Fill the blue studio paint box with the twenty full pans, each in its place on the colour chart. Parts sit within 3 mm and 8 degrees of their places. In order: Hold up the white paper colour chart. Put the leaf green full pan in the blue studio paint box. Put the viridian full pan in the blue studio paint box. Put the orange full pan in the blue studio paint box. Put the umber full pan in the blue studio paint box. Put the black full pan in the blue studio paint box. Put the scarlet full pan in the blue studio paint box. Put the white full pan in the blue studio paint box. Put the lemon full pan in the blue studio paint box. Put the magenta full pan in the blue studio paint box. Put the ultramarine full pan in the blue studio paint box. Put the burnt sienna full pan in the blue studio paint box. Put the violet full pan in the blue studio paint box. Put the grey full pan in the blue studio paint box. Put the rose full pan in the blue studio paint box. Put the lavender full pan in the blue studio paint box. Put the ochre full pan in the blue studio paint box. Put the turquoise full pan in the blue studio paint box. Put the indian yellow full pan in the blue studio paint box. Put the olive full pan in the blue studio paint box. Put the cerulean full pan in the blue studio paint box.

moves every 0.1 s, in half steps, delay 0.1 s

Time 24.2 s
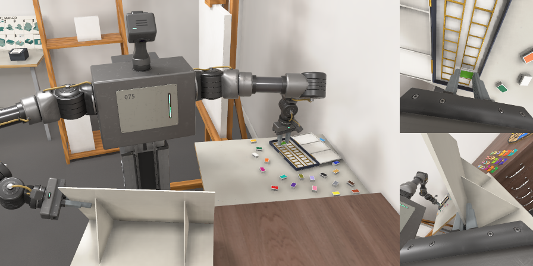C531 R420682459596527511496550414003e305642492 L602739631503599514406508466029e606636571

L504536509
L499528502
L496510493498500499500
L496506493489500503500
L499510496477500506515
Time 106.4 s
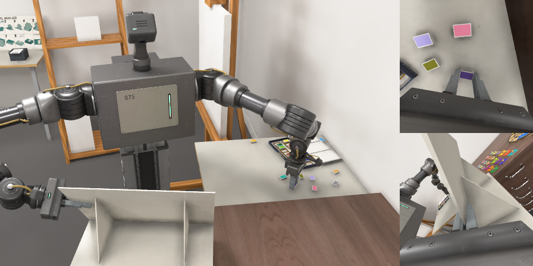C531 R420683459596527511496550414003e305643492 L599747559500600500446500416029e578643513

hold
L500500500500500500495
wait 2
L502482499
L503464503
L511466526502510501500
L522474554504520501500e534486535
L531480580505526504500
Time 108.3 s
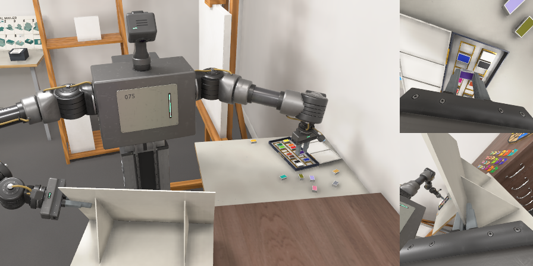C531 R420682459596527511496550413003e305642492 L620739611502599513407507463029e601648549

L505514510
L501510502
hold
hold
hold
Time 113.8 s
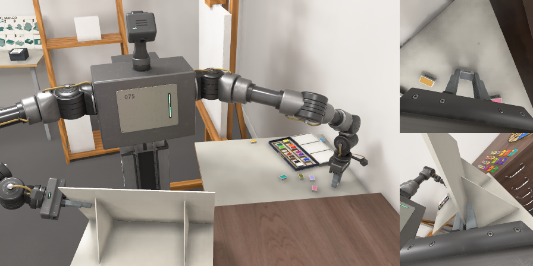C531 R420683459596527511496550414003e305642492 L646747562500600500436500423029e598644541

L499464504
L478464525504508501500
L454472551506520502500
L437478575508528502500
L429484588510530503500
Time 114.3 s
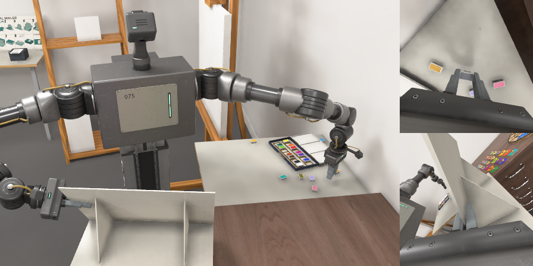C531 R420683459596527511496550414003e305642492 L638739571500600503427502431029e596640537

L425488595510532501500
L424492597510532501500e499520498
L425500595510532501500
L426508591508532500500
L440512578508528500500
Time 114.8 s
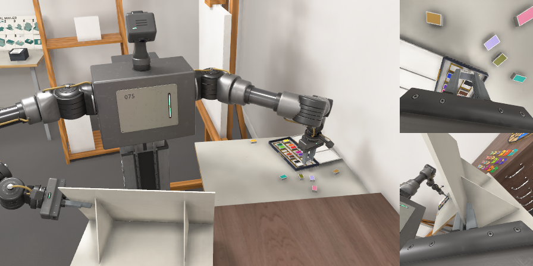C531 R420683459596527511496550414003e305642492 L617738596502599512410507456029e595646536

L456514560506522502500
L474516532504512501500
L490516512
hold
L500502500
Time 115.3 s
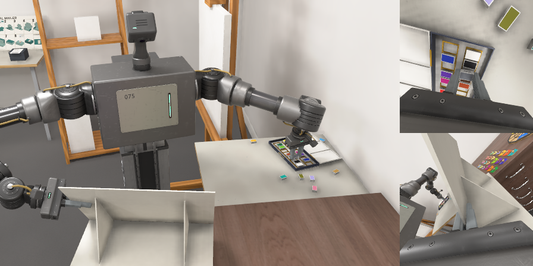C531 R420683459596527511496550414003e305642492 L611742604503599514406508466029e596652539

hold
L500500500
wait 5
L496500499498500499500
L494502498
L497512503
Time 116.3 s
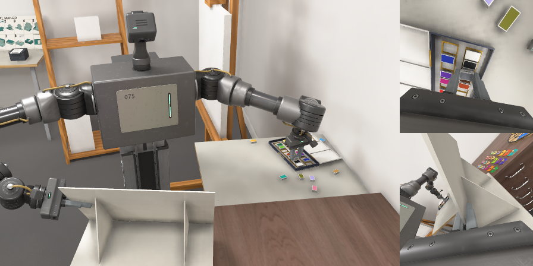C531 R420683459596527511496550414003e305642492 L611742604504599514406508466029e596652540

L498522506
L498520499
L496510493498500501500
L496506493487502502500
L497506497476502503514
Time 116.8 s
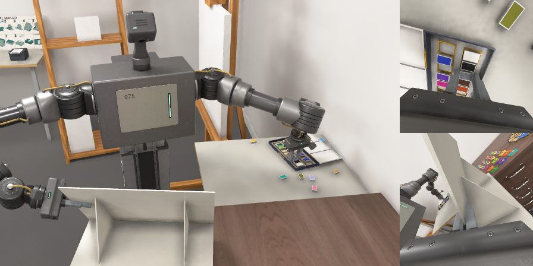C531 R420683459596527511496550413003e305642492 L610745604503599514406508466029e596653540

L496506499477500506509
L496506499486500504500
R498498499 L498504499493500502500
R499498498 L498500499
hold
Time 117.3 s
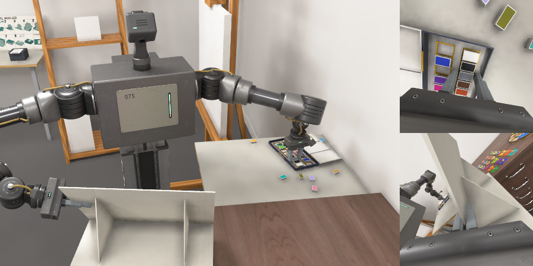C531 R420683459596527511496550414003e305642492 L610746604501600499406500466038e601651551

hold
hold
hold
L498482499e504474501
L499466496500496500500e506454502
L505466468500482500500e497454476
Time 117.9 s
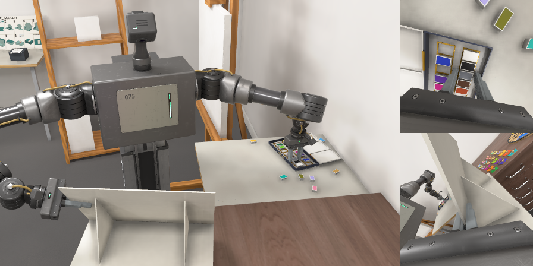C531 R420683459596527511496550414003e305642492 L610743604501600499406500465038e601646551

L513476435500466500500
L521480406502452501500
L522482394502442501500
L520488387500440500500e457476417
L520494387500438500500e455482425
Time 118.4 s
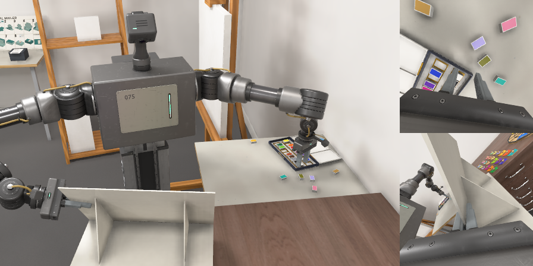C531 R420683458596527511496550414003e305642492 L615738580501600500430500428038e594637532

L522500388499438502500
L525504391500440500500
L519508412500450500500
L513514433500462500500
L508516465500480500500
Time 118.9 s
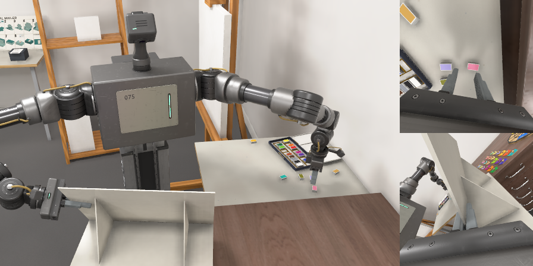C531 R420683458596527511496550414003e305643492 L620739555500600500472500404038e585633520

L503516488
L502510501
hold
hold
hold
L499518502
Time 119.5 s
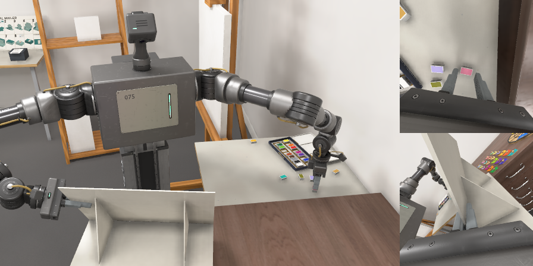C531 R420683459596527511496550414003e305643492 L621741553500600500474500403038e585635520

L499534504
L499530504500498500500
L499516504
L499506502
hold
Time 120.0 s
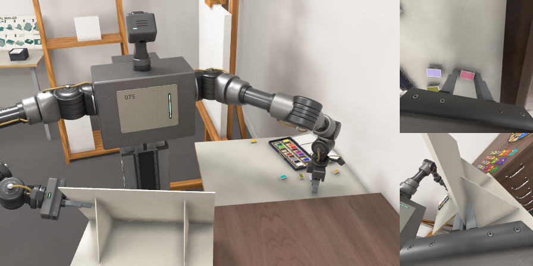C531 R420683459596527511496550414003e305643492 L620747553500600500475500403038e585639520

hold
L500500500500500500487
hold
hold
hold
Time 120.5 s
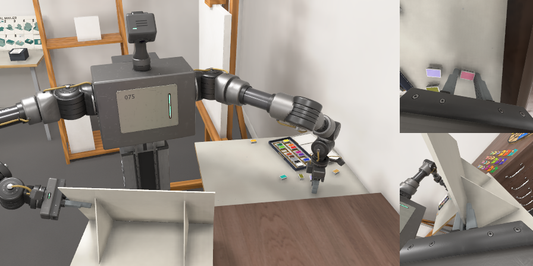C531 R420683459596527511496550414003e305643492 L620747553500600500475500403029e585639520

hold
L500500500500500500495
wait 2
L502482501
L502466507500504500500
L498466535501516502500
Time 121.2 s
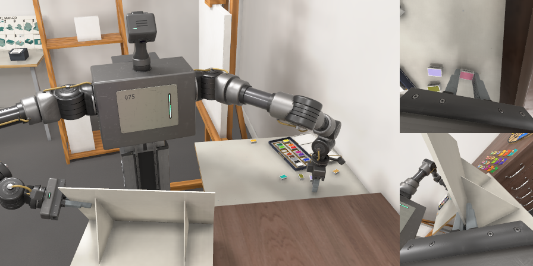C531 R420683458596527511496550414003e305643492 L621745553500600500475500403029e585639520

L494474571503528503500
L496480601505538504500
L496482615505546504500
L492486622505548504500e534518556
L489490624508548502500e533522558
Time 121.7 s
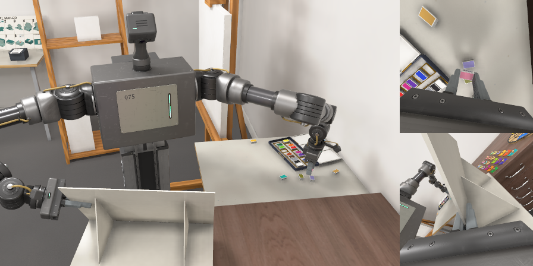C531 R420682459596527511496550413003e305642492 L619738579498600505442503419029e592640531

L491496624508548502500
L495500626508548502500
L497506626508550502500
L495510626508548500500
L496510607507540498500
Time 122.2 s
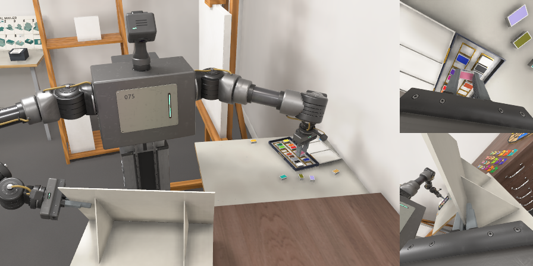C531 R420683459596527511496550414003e305642492 L618739613501599512412506452029e601649550

L498508580504530499500
L497510545502518499500
L498514514
hold
L500502500
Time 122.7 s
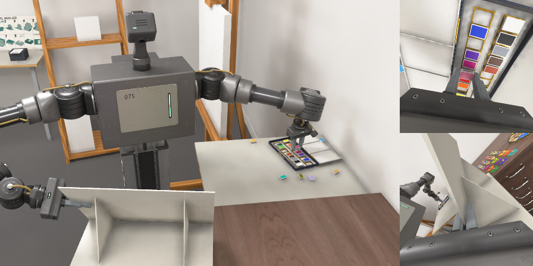C531 R419682459596527511496550413003e305642492 L617742624504599514406508466029e603652559

hold
hold
L498502501
L497504503498500499500
L498514506
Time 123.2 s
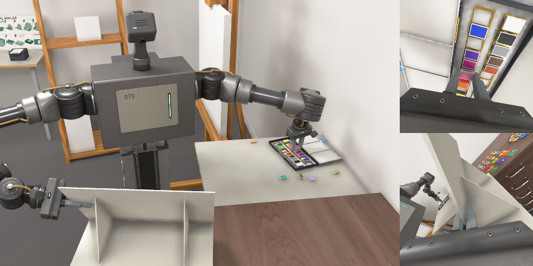C531 R420683458596527511496550414003e305642492 L617742624504599514406508466029e603652560

L500524508
L499520502
L495510494498500501500
L495508494489500503500
L499510498477500506515
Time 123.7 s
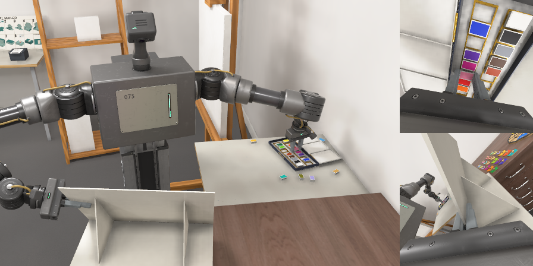C531 R419683458596527511496550414003e305642492 L616745625503599511406507466029e603653563

L500510500477502506509
L499508502484502504500
hold
hold
hold
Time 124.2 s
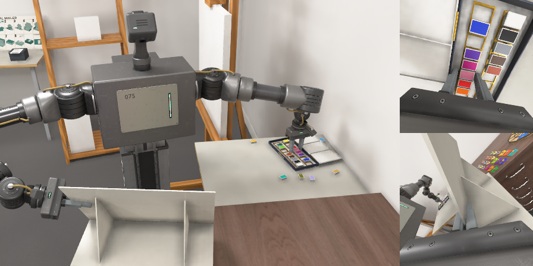C531 R420682459596527511496550413003e305642492 L617746625500600499406500466038e605651572

hold
hold
hold
hold
hold
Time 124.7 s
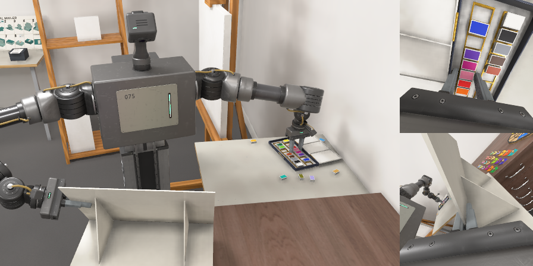C531 R420682459596527511496550413003e305642492 L616746625500600499406500466038e605651572

L500498500513500504500
L502494499524498509487
L505494497521500508500
hold
L502500501502500499500
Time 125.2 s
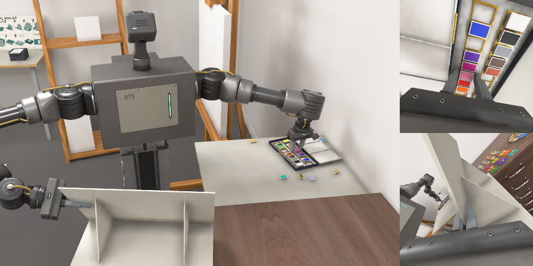C531 R420683458596527511496550414003e305642492 L617745625495599512406500466036e604653564

hold
hold
hold
L501482502500500500495
L501468502497500497500
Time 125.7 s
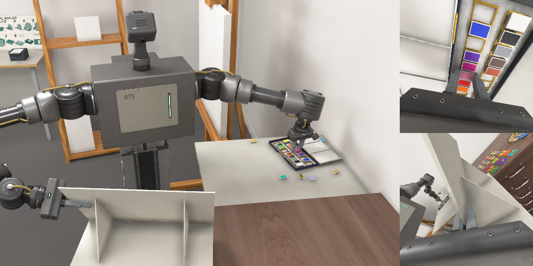C531 R420683458596527511496550414003e305642492 L617745625496599512406500466029e603653563

L501470502489500486500
L499482498481500478500e509468534
L499498498486502483500e509466534
L499510498
L501510498
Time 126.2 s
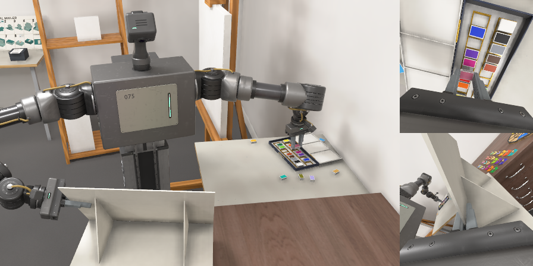C531 R419683459596527511496550414003e305643492 L617741625507600502406508466029e605646568

hold
hold
L499500502
hold
L498502499
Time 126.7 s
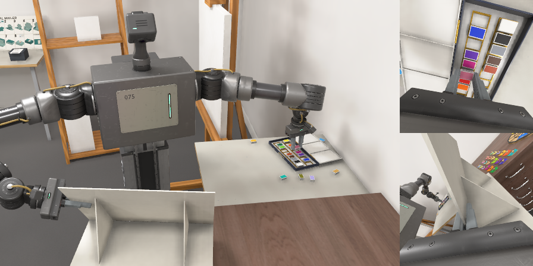C531 R419682459596527511496550413003e305643492 L617741624507600503406508466029e605647568

L498506499
L501516502
L503524505
L501518498
L496506491498500499500
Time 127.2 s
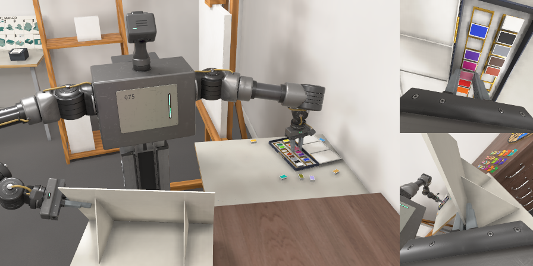C531 R419683459596527511496550414003e305643492 L617745625507600503406508466029e605648570

L496506493487500502500
L499506498477500506515
L498504499477500506509
L500504500484500504500
hold
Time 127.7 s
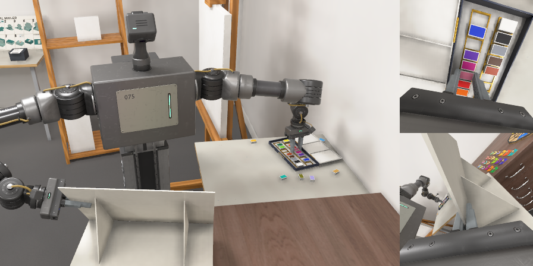C531 R419682459596527511496550413003e305643492 L617746624504599489406500466038e606646580

L500502500
hold
hold
hold
hold
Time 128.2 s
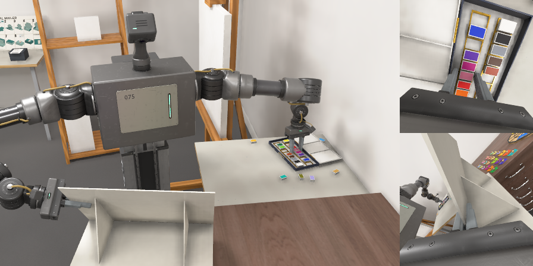C531 R419682459596527511496550414003e305643492 L617746624504599488406500466038e606646581

hold
L501482498e502484501
L502464494500496500500e501472488
L505464468502480501500e501474454
L509472434504460501500
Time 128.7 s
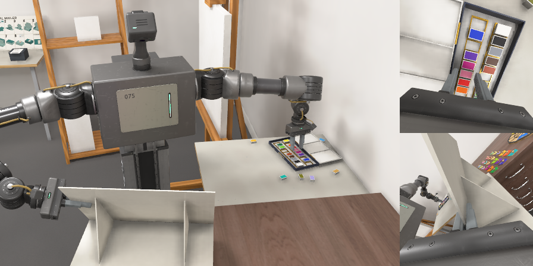C531 R420682459596527511496550413003e305642492 L617741623504599489407500463038e606643580

L511478403505444504500
L511482389507436504500
L511492382507432506500
L509500382505432506500e464484381
L511506384504432507500e461488397
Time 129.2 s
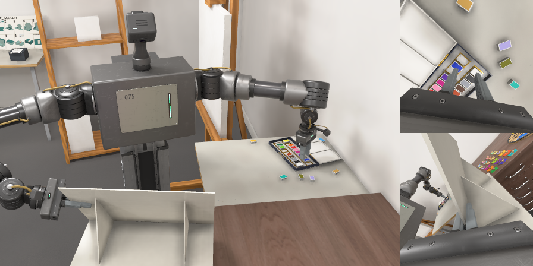C531 R420683458596527511496550414003e305642492 L620737596505600496440500420038e602637552

L513508389504434507500
L513512404502442507500
L507514427501456504500
L503514461499476502500
L501514490500492500500
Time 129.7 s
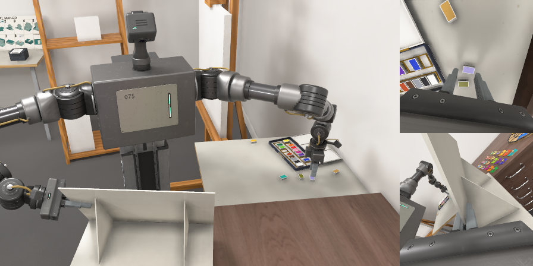C531 R419683458596527511496550414003e305642492 L623740571500600500487500401038e593633532

L501510502
L502504501500500500500
L500500500
R500498500
hold
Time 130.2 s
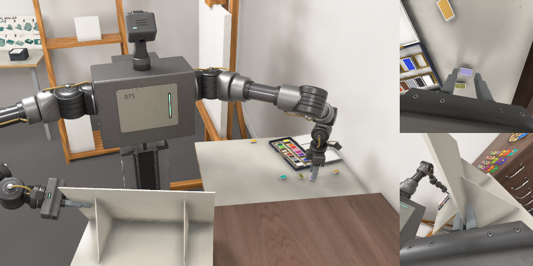C531 R420683458596527511496550414003e305642492 L623741571500600500488500401038e593634532

hold
L501516502
L501530502500498500500
L501530502
L499518502
hold
